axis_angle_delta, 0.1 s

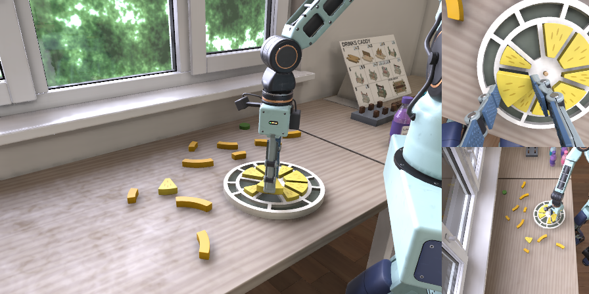R 315 -189 70, 0 0 -100, 9 -100 0, 53. Base. Camera 192 501 466, 31 -85 -42, -94 -34 0

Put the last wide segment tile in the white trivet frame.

position: 0.0 0.0 -0.8; rotation: -0.88 0.46 0.14 0.3; gripper: 4.7
base: 0.0 0.0 0.0
